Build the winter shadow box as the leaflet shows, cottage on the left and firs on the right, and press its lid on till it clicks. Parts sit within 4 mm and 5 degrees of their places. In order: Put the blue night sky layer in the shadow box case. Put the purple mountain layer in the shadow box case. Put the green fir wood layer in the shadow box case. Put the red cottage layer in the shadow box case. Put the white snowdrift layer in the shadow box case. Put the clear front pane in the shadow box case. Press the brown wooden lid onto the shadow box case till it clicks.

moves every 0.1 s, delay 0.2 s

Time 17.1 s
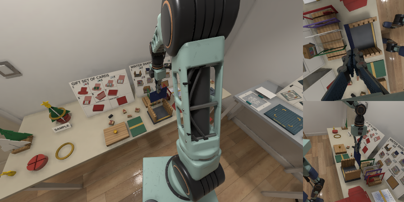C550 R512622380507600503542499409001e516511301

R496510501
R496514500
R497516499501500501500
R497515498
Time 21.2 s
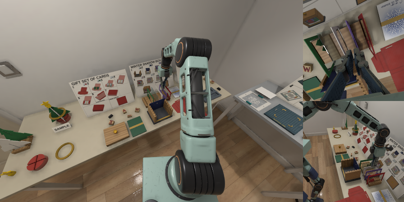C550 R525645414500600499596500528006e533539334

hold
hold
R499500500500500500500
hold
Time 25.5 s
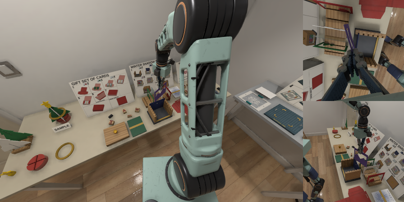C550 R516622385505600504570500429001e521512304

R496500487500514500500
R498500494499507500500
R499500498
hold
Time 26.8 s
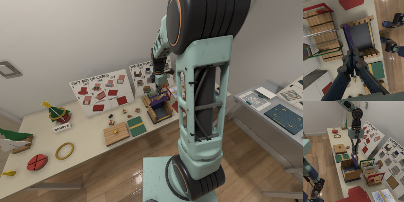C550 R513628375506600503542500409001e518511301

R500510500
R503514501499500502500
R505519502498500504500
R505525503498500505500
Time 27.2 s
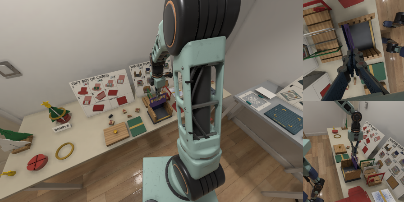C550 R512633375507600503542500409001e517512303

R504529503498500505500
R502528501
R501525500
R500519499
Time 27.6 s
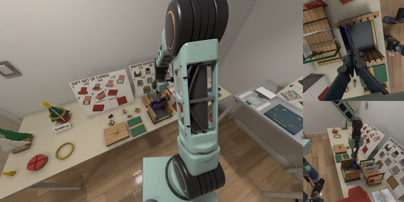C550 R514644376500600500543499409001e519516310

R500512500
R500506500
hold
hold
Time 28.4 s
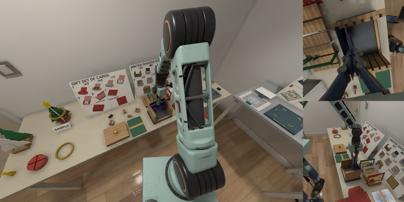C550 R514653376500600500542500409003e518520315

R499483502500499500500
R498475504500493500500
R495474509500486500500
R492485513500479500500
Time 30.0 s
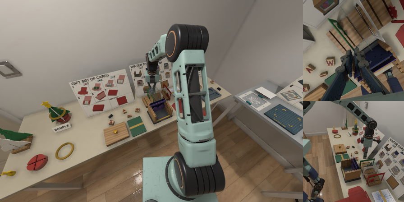C550 R501645398500600499600500508007e523530326

R495502508500487500500
R498500504501494500500
hold
R500500500
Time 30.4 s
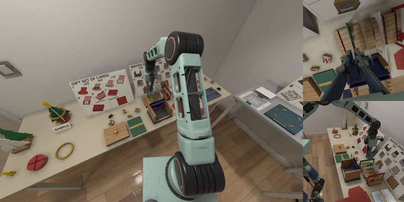C550 R498646403501600499592500538007e523535330

hold
R500501500500500500513
R500506500
R501512501
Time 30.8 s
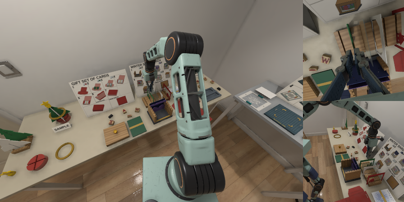C550 R498646404501600500592499540008e523535330

R501515501
R500515500
R499514499
R498512499
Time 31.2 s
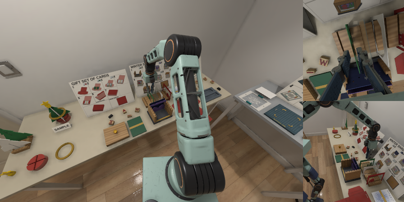C550 R498650404501600500592499540020e523537332

R499507500
hold
hold
hold
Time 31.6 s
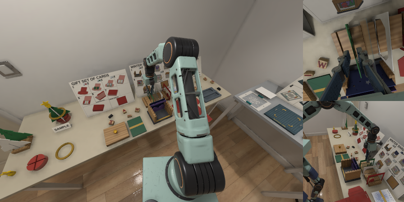C550 R498655404501600500592499540020e522539333

R500500500500500501480
hold
R500500500500500500500
hold
hold
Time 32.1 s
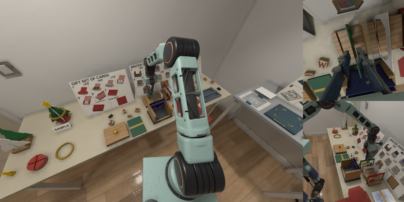C550 R498655404500600500592500540020e523539333

hold
hold
hold
R500495500
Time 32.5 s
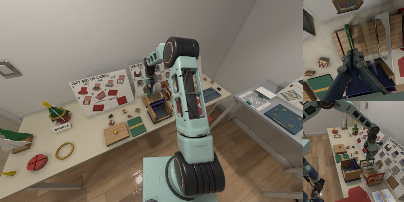C550 R498655404500600500592500540001e523539333

R500485500
R500473500
R500462499
R501454498500502500500
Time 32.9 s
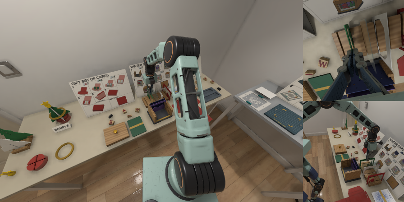C550 R498652404500600500592500540001e523537332

R503451495500506500500
R506455490500514500500
R510464483500523499500
R511477479500528499500
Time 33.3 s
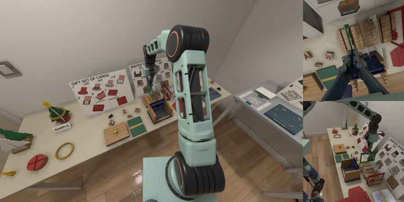C550 R498633403500600501593500536001e524529326

R512489478500529499500
R512497478501530499500
R512500479501530499500
R512500478501530500500
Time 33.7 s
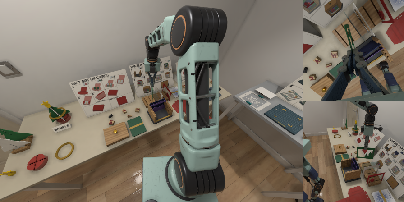C550 R503622394501600502600499497001e524519315

R513501477501531500500
R513500478501531499500
R512500478500530499500
R512500478500529500500
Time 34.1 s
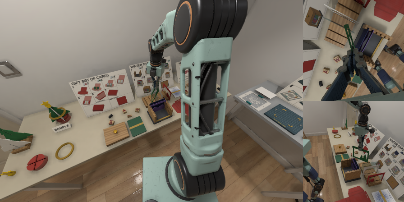C550 R508622385503600504588499452001e523512305

R512501480501528500500
R510501483501524499500
R507500487500518499500
R504500492500510500500
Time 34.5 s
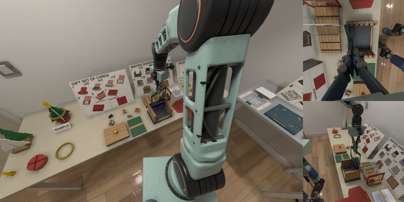C550 R513622376504600503562500422001e523508297

R501500497500504500500
hold
R500500500
hold
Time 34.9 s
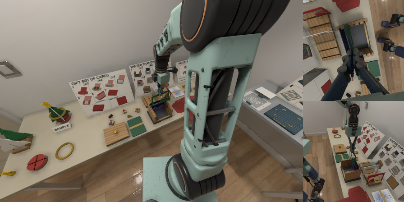C550 R515622371506600503542501409001e523507294

R500503500
R500508500500500499500
R499513500
R498516500
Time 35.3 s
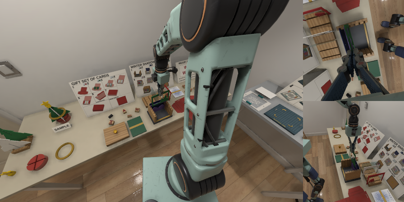C550 R515623371506600503542500409001e522507295

R497516499
R496513498
R497511498
R498509499
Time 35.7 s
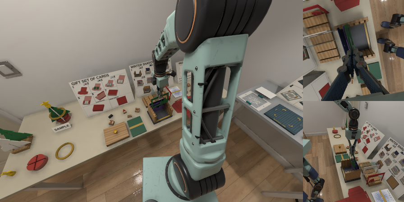C550 R515629371507600503542500409001e521509298

R501511501500500501500
R503516502498500503500
R505523502498500505500
R505528502498500505500
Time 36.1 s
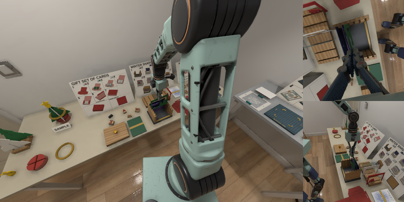C550 R514634371507600503542500409001e520510300

R503529501
R501527501500500502500e504511518
R500522500e503508513
R500515500e500506509
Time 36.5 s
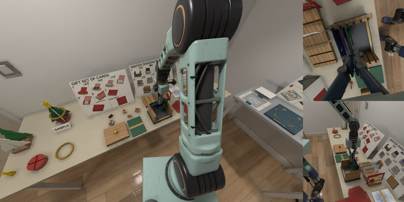C550 R516645371501600500542499409001e522514308

R500509500e499504506
R500503500e499502502
Re499501500
R500500500500500499500
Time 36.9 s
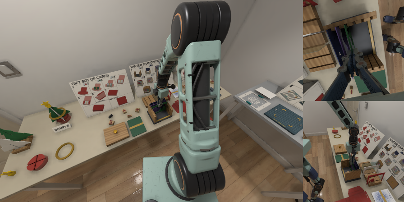C550 R516653371500600500542500409001e523517313

hold
hold
R500500500500500500514
hold
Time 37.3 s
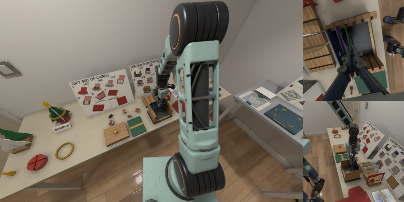C550 R516653371501600500542500409001e522517313

R500495500500500500503
R499487501
R501478505500497500500
R505473511500490500500
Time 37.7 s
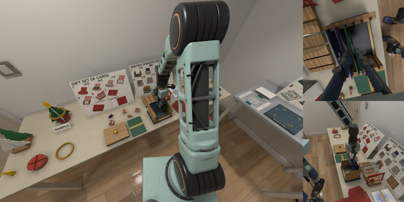C550 R516652371501600500542500409018e522517312

R508479520500482500500
R511492527499476500500
R513501532499472500500
R513504534500470500500
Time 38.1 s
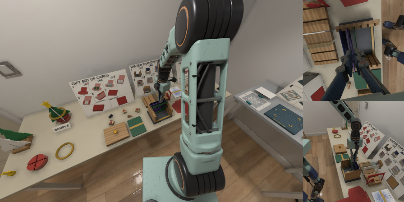C550 R518642376501600501555500417007e524515310

R513503533500470500500
R513503533501470500500
R514503533501471501500
R514503533501471500500
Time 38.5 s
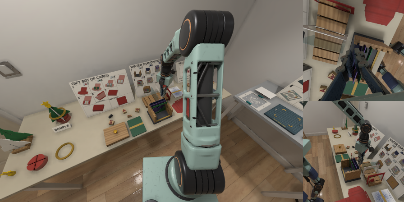C550 R524643390501600499586499448007e530522319

R513503533501471500500
R512503533500470500500
R513503532500471500500
R513503530501473500500
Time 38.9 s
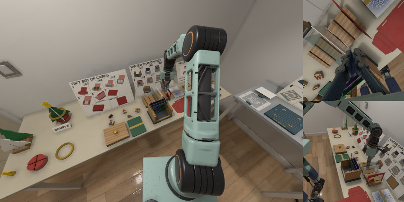C550 R529644403501600500599499486007e536532328

R510502525501477500500
R507502518501483500500
R504501512501490500500
R502500505501496500500
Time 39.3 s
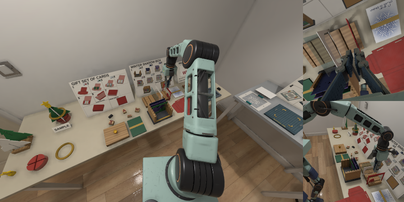C550 R535645417501600499596500528007e541544336

hold
hold
hold
R501507500500500500513
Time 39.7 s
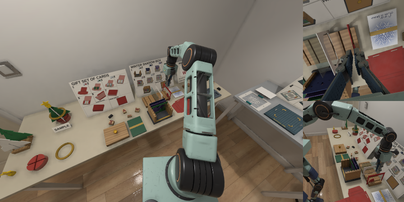C550 R536645421500600500591500540007e542547338

R501513499
R500516499
R499516499
R499515500e503506502
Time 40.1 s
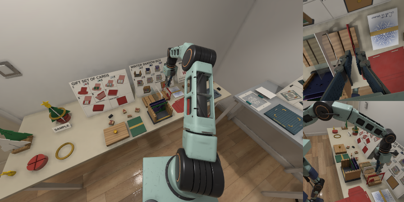C550 R536648421500600500591500540017e542548339

R499512500e503505502
R500507500e501503501
hold
hold
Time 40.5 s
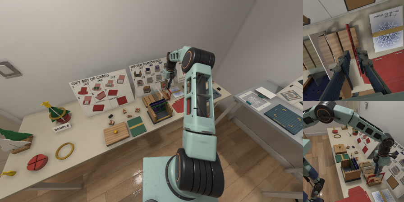C550 R536654420500600500591500540020e543550340

hold
R500500500500500500480
hold
hold
hold
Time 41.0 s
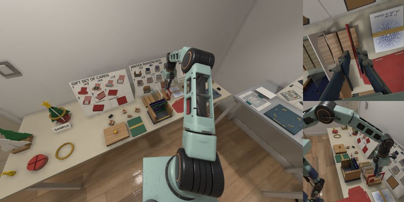C550 R536655420500600500591500540020e543551340

hold
hold
R500495500
R500485500
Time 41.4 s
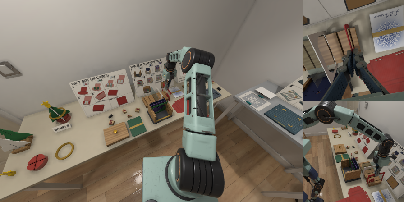C550 R536655420500600500591500540001e543551340

R500472499
R500462499
R499454497500503500500
R497452492500507500500
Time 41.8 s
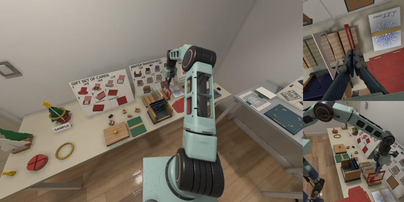C550 R536649420500600500592500540001e542547338

R494456484500513500500
R491464473500521499500
R489476467500527499500
R487487463501530499500
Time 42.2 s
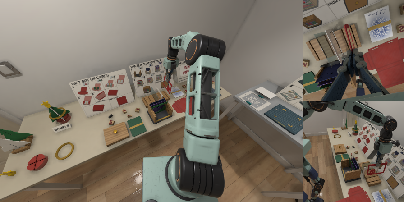C550 R535629417501600501595499530001e541536331

R487496463501531500500
R488499463500531500500
R488500463500530500500
R487501463501530500500
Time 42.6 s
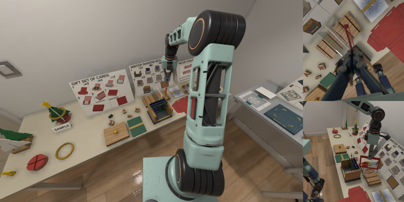C550 R530622403502600503600498492001e535520317

R487500462501531499500
R488500463500531499500
R488500464500530500500
R488500466501528500500
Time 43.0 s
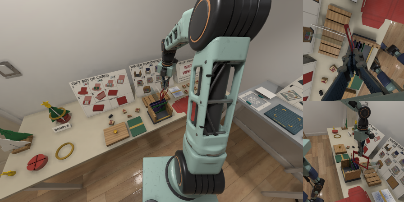C550 R524622385504600504582499443001e530511305

R490500470501524500500
R492500478500518500500
R496500488499511500500
R498500496499505500500
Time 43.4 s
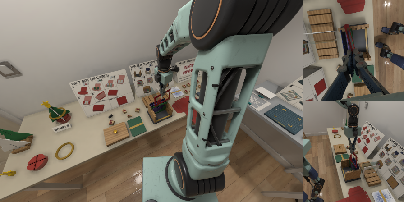C550 R519622371506600504554500416001e526506293

hold
hold
hold
R500506499
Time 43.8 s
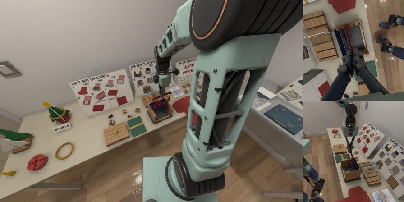C550 R517622367506600503542500409001e526505291

R500513499
R499517499
R498516499
R497514498
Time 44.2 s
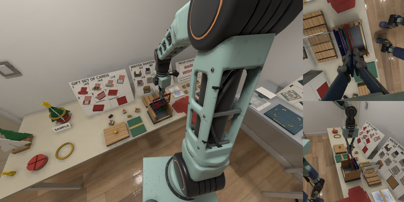C550 R517626366506600503542500409001e525506293

R496512498
R497510499
R499510500
R502514501499500502500
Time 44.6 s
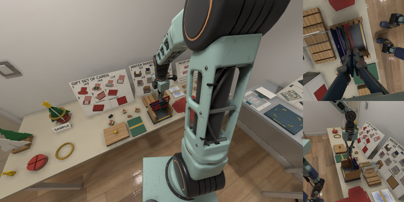C550 R516632366507600503542500409001e524507296

R504519502498500504500e508507515
R505526503498500505500
R504530502499500504500
R502528501499500503500
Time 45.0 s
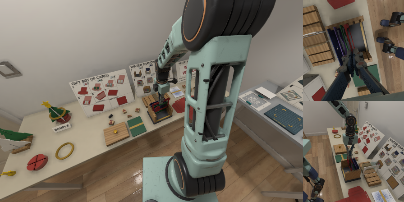C550 R517639366504600501542500409001e525509300

R500524500500500501500
R501518500
R500513500
R500506500
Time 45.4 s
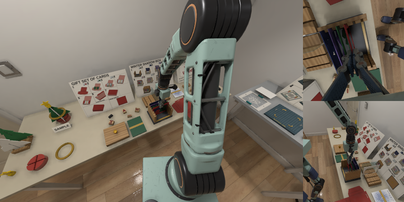C550 R518650367500600500542500409001e527514309

hold
hold
R500500500500500500514
hold
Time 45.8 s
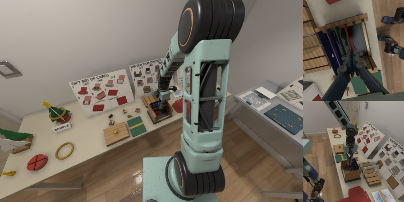C550 R518653367500600500542500409001e526516311

R500495500
R500487501500500500496
R499478505500496500500
R499473510500490500500
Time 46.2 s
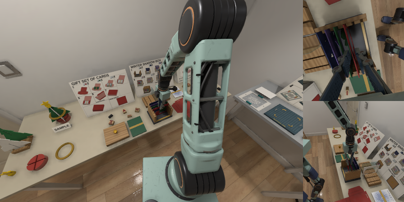C550 R518652366500600500542500409019e526515310

R500479518500483500500
R499492526500476500500
R499501530499471500500
R499503530500470500500
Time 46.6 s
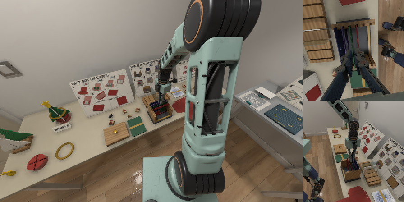C550 R518642373500600500559500419007e528513307

R499503530501470500500
R499503530501470500500
R499503530500471500500
R499503531500471500500
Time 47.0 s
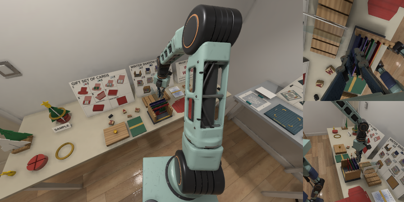C550 R517643384500600500586500449007e531519316

R499503530501471500500
R499503529501471500500
R499503530501471500500
R499503528501472500500
